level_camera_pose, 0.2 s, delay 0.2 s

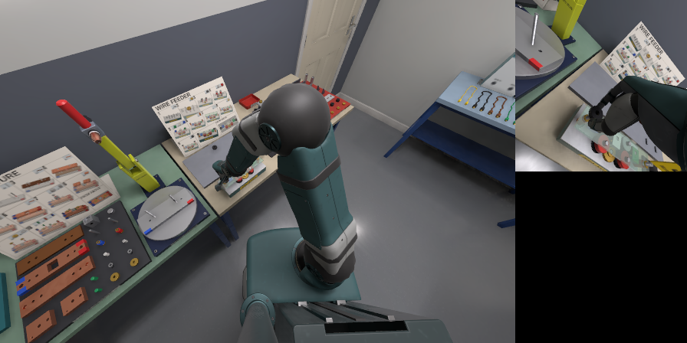R -157 680 402, 1 100 0, -67 0 74, 13, tips 16 27 124, 16 66 125, 6 45 63. Base. Head -2 57. Camera 804, 0 84 54, 100 0 0
R461670350501600500433500574013t500500500i500500500m500500500 B500500500 E500500

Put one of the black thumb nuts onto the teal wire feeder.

R461671351500600498435501576000t502513496i502489497
